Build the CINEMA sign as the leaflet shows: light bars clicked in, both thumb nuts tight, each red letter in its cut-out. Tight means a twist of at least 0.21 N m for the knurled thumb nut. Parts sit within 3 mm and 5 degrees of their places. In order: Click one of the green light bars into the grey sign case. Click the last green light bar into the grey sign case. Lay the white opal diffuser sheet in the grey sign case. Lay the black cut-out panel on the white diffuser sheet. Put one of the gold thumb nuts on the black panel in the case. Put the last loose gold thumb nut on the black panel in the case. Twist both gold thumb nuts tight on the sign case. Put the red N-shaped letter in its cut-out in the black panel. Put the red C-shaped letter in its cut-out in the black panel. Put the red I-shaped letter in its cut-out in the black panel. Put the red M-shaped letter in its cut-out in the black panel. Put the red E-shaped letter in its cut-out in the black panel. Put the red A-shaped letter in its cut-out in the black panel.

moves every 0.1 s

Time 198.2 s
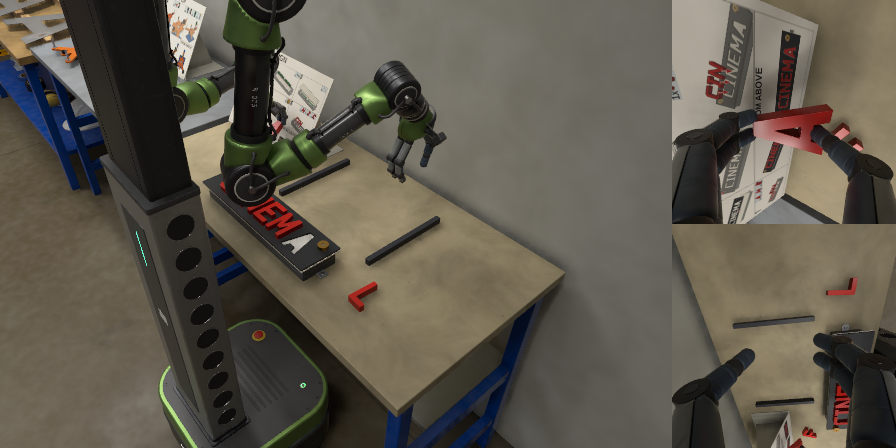C540 R544668505499600501423500437064t500459645i512540647m488540647e456649471 L453708621527591532432541439057t500537645i512463647m488462647e392649550

L546496442491496491500
L543496438489496493500
L538496435488496495500
L533496432487497497500
L526496430487498499500t500477495i500520496m500522496
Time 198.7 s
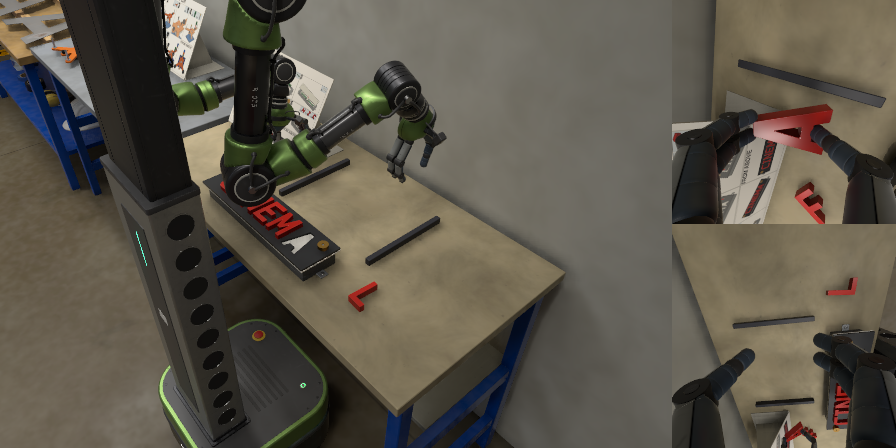C540 R544668505499600501423500437064t500459645i512540647m488540647e456649471 L472706593534592521441538429057t500537645i512463647m488462647e387649553

L520496429487499501500
L516496429487500503500
L513497429488501506500
L511498429489502508500
L509499428491504509500
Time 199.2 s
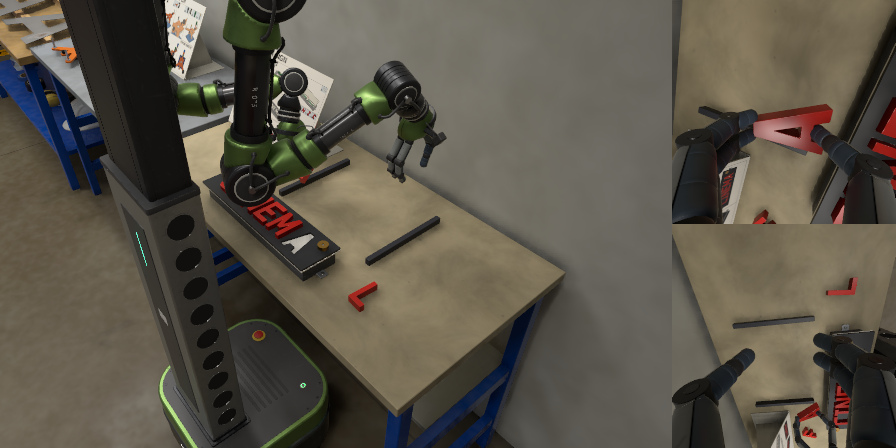C540 R544668505499600501423500437064t500459645i512540647m488540647e456649471 L479705561528596505439521424057t500537645i512463647m488462647e389650560

L506500426493505510500
L504500425494506511500
L501500424496507512500
L500501425498509512500
L499503426500509511500
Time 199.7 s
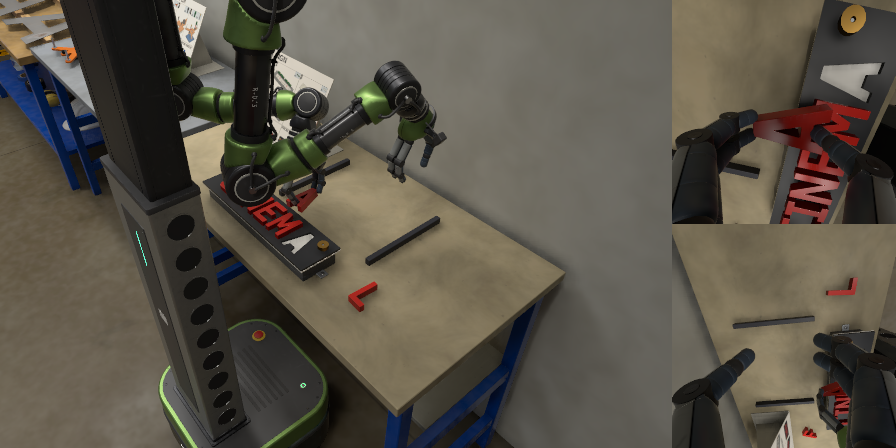C540 R544668505499600501423500437064t500459645i512540647m488540647e456649471 L481705527511599497430506429057t500537645i512463647m488462647e403651562

L497507430502509510500
L496512444502507508500
L496518464501504506500
L497517483500502503500
L498511495
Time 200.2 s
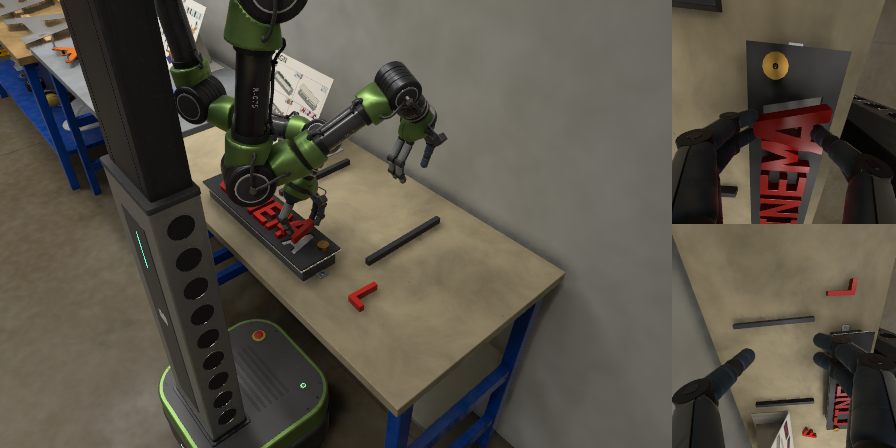C540 R544668505499600501423500437064t500459645i512540647m488540647e456649471 L479711505500600500423500436057t500537645i512463647m488462647e416649555

hold
hold
hold
hold
hold
